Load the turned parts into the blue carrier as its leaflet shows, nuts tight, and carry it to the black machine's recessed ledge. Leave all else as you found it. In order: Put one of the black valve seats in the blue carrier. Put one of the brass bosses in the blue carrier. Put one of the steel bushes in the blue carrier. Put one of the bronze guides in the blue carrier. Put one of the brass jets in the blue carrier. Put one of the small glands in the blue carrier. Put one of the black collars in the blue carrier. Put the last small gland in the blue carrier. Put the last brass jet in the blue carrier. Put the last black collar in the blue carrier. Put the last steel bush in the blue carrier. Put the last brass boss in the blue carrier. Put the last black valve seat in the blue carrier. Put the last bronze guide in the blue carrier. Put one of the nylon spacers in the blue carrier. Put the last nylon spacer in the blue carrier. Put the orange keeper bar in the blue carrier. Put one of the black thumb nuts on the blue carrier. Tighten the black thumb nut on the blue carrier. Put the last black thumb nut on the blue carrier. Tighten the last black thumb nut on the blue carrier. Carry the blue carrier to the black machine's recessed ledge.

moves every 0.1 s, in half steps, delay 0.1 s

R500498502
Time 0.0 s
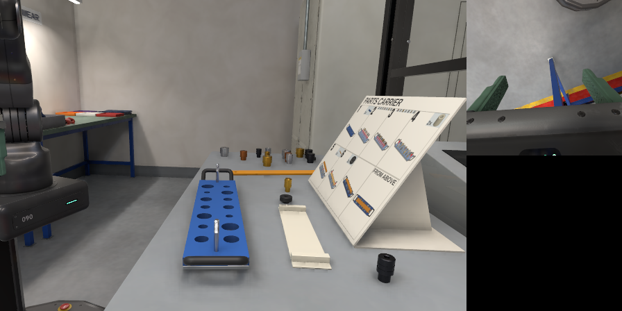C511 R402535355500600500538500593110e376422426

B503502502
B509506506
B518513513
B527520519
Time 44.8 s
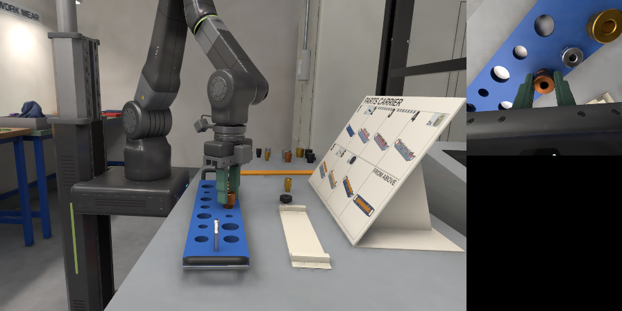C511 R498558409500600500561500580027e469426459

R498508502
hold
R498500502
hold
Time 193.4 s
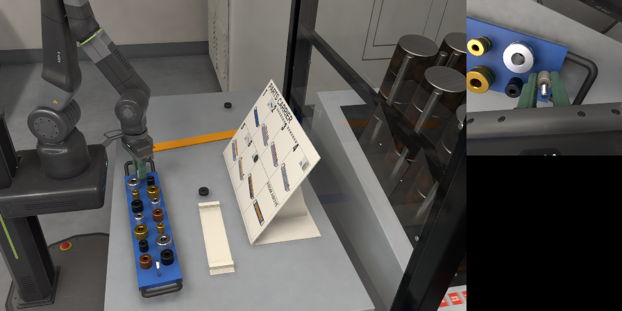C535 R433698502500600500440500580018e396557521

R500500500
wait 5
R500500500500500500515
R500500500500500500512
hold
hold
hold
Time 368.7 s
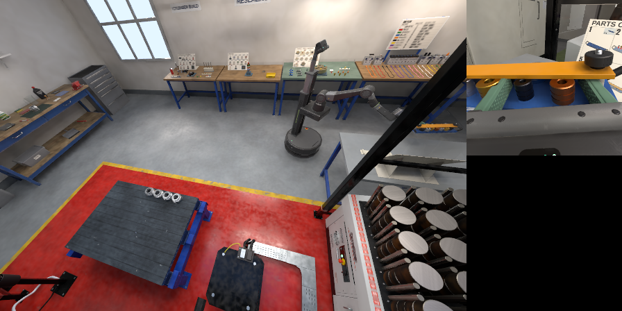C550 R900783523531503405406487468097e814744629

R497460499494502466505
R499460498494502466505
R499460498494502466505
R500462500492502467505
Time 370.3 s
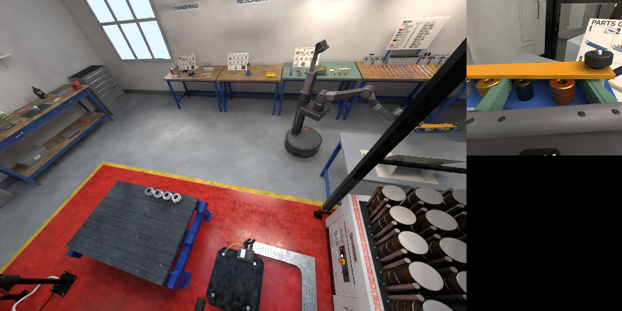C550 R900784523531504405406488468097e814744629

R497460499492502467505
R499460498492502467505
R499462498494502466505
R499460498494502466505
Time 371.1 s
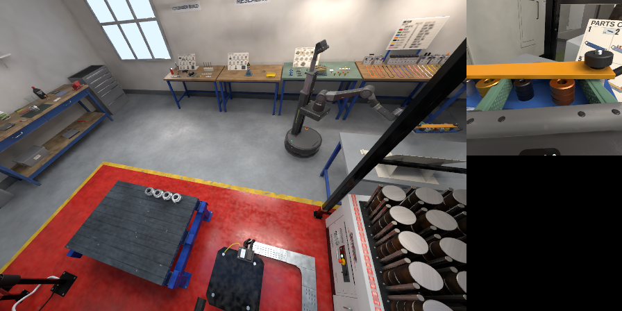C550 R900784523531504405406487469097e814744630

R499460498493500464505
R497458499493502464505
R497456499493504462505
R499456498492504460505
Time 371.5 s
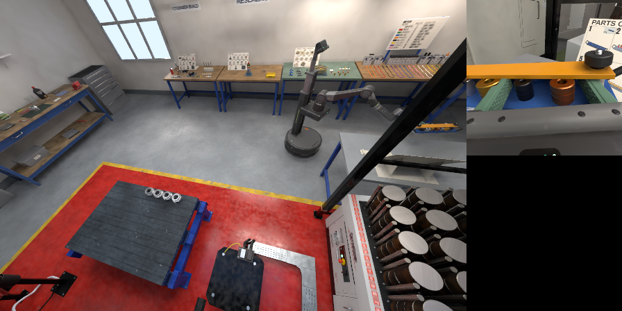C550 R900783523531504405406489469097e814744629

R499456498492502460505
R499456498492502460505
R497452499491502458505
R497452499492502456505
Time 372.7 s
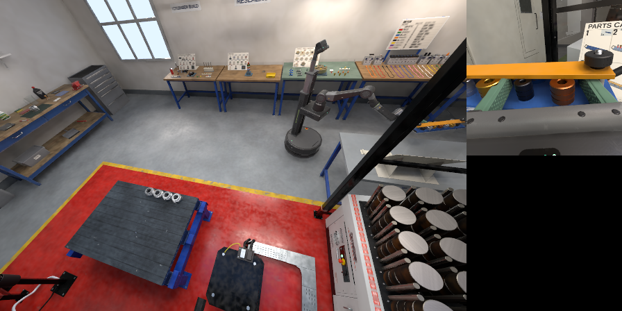C550 R900780523530497405405500470097e814744629

R497460499493502464505
R497460499493502464505
R497460499493502464505
R497460499493502464505
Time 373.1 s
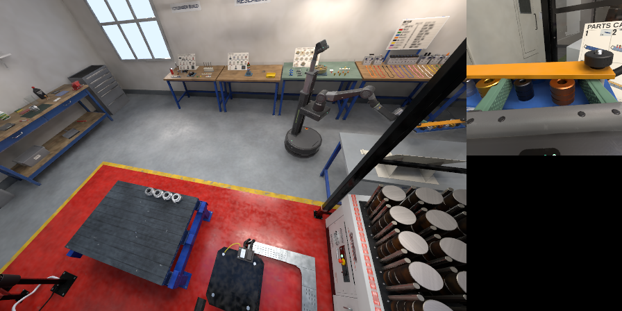C550 R900780523530497405404500470097e814745629

R497460499493502464505
R497460499493500462505
R497460499493500462505
R497460499493502464505
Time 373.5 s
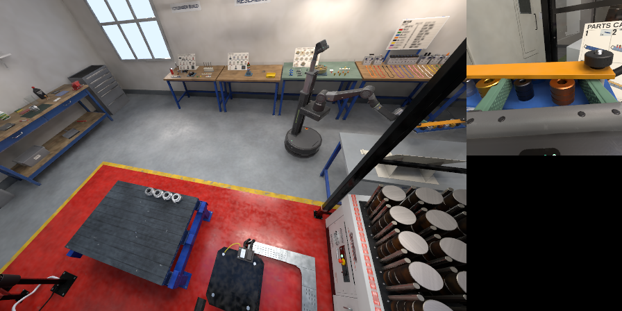C550 R900779523530497405405501470097e814745629

R497460497493502464505
R497462499493502464505
R497460499493502464505
R497460499493502464505
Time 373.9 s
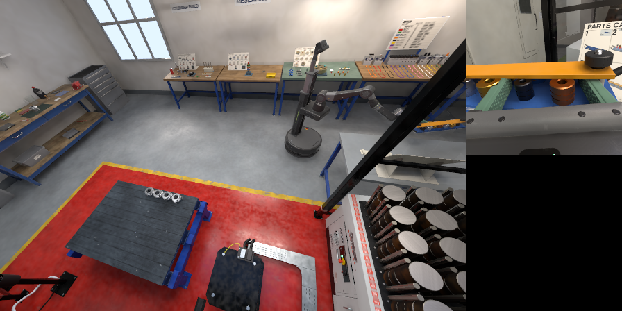C550 R900780523530497405404500470097e814745629

R497460499493502462505
R497460499493500462505
R497460499493500464505 B499499500
R497460499493502464505 B497497500
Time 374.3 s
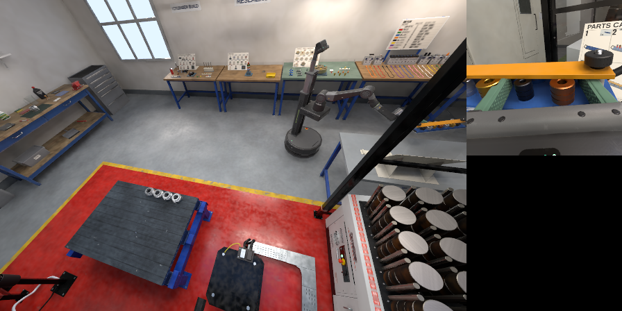C550 R900779523530497405405501470097e814745629

R497460497493502464505 B494493500
R495460498493502464505 B491488500
R493460498493502462505 B487483500
R495460498493502462505 B483479500
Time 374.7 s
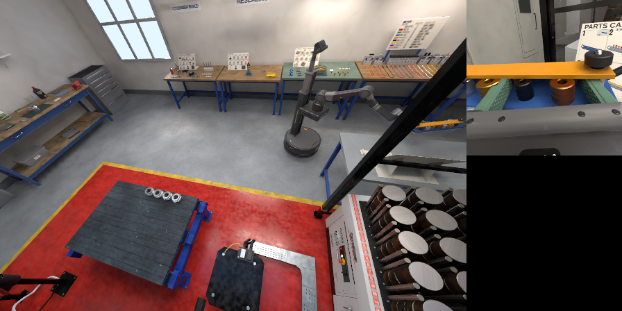C550 R895780523530497405405500470097e810744629

R497458497493502464505 B480476500
R497460499493502464505 B478472500
R497462499493500464505 B475468501
R497462499493500464505 B472465501
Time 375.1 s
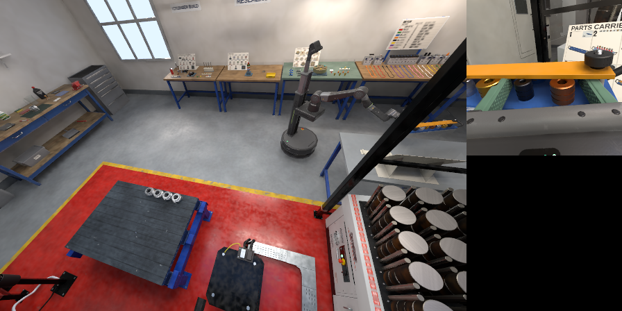C550 R881779522529497404404500471097e797745629

R496460499493502464505 B469462500
R496458499493502462505 B466458500
R497460497493502462505 B464455501
R497460497493502464505 B462452501
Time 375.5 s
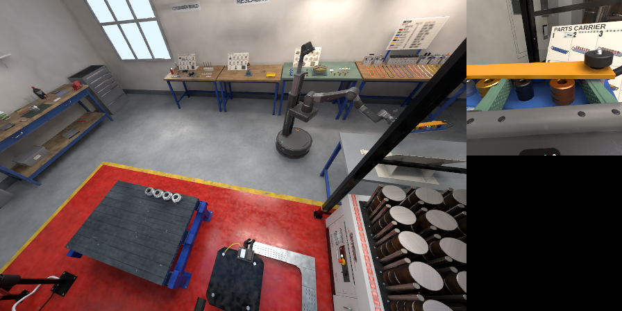C550 R859780522530497405405500470097e776744629

R497460499493502464505 B460450500
R496460499493500464505 B458448500
R495460498493500464505 B457446501
R497460497493502462505 B456445501
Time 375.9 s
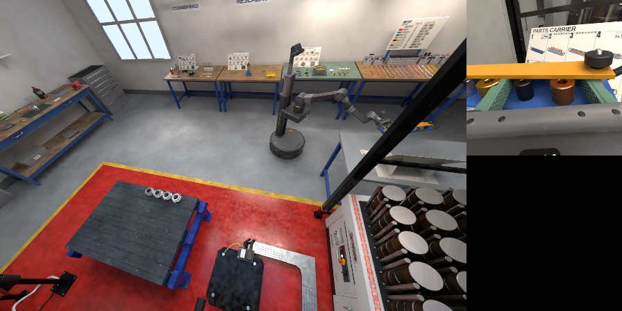C550 R832780522530497405405500470097e749744628

R499460496494502462505 B454444501
R499460498495502463505 B453443500
R498460501493502464505 B453441500
R496460499493502464505 B453441500
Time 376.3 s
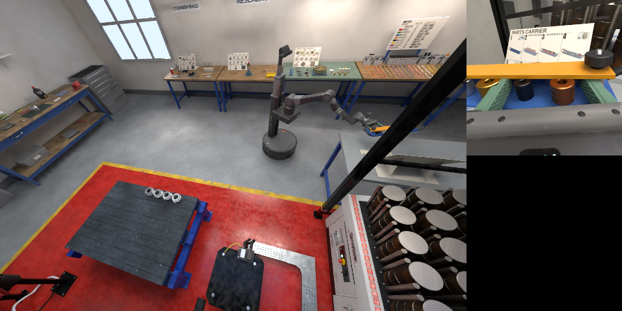C550 R801779521530497405405501470097e718745628

R497462497493502464505 B453441501
R497460499493502464505 B453442501
R500460500493500462505 B454443501
R498460501493500462505 B455443501
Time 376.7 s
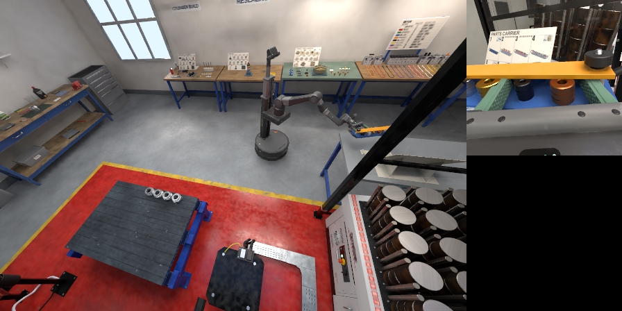C550 R768780521530497405405500470097e686745627

R499460498493500464505 B456444501
R497462497493502464505 B456446500
R497460497493502464505 B458448500
R497460499493502464505 B460450501
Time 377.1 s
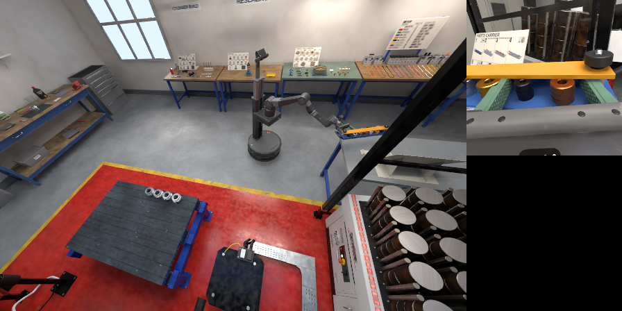C550 R738780520531497405405500469097e655744626

R499460498493502464505 B462452501
R500462500493502462505 B464455500
R497460499493502462505 B466458500
R499460498495502463505 B468461501
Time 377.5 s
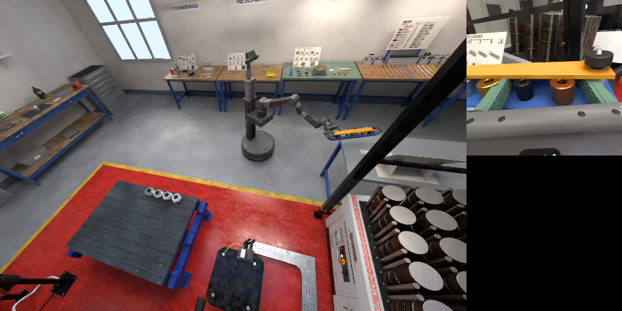C550 R712780519531497405405501469097e628745625

R499460498495502463505 B471464501
R500460500493500464505 B474468500
R500462500493500464505 B477472500
R497462499493502464505 B480475500
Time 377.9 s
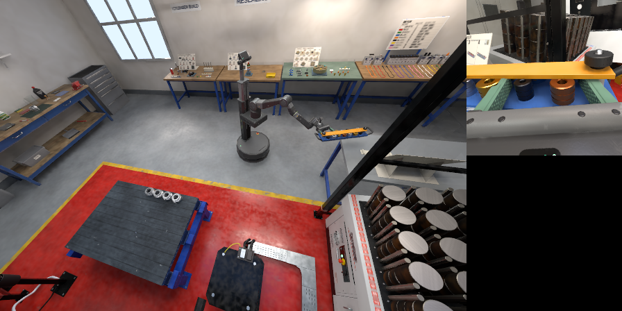C550 R693779519531497405405501469097e608745625

R500460500493502464505 B484479501
R499460498493502464505 B487483500
R502460499493502462505 B490488500
R500462500493502462505 B493492500
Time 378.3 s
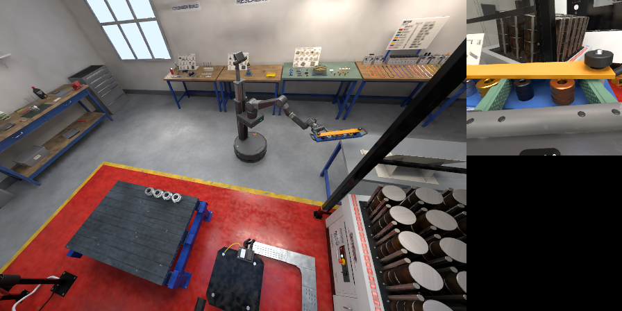C550 R683779518531497405405500469097e596745624

R500460500493500464505
R500460500493500464505 B499498500
R497460499493502464505 B498497500
R495460498493502464505 B496494500
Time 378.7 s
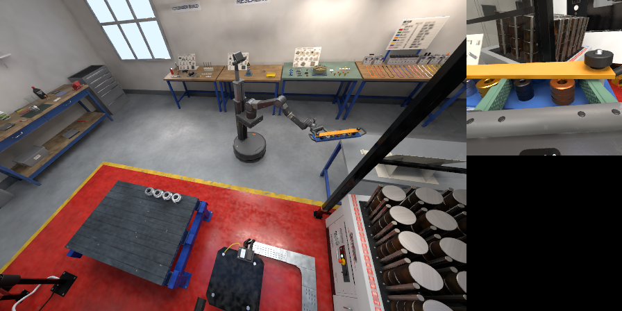C550 R681779519531497405405500469097e593745624

R493460498495502463505 B494490500
R495458498494502462505 B492487500
R497460497493502462505 B490484500
R497460499493502464505 B488482500
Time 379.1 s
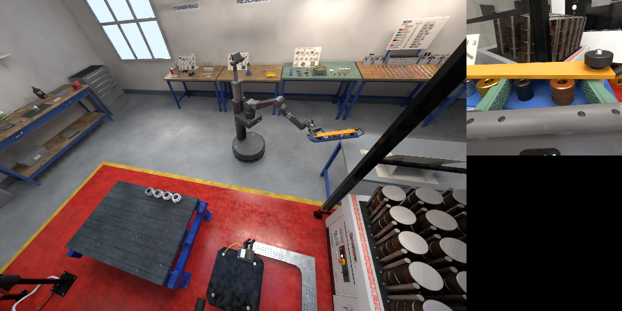C550 R675779518531497405405501469097e589744624

R497462499493502464505 B487479500
R497460499493500464505 B485476500
R497460497493500464505 B483472500
R495460498493502464505 B481469500
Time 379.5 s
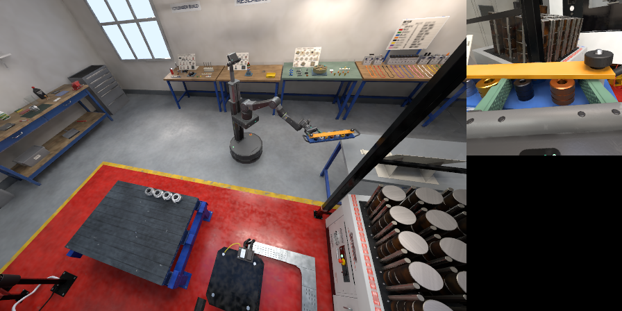C550 R665780516531497405405500469097e579745622

R495460498495502463505 B479467500
R497460497494502462505 B478465500
R497460499493502462505 B476463500
R497460499493502464505 B475460500
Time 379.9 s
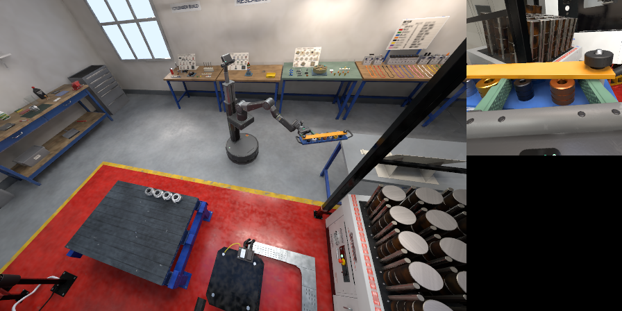C550 R647779513531497405405501469097e562744619

R496460499493502464505 B473457500
R497460497493502464505 B472454500
R497460497493502464505 B470453500
R497460497495500463505 B469451500
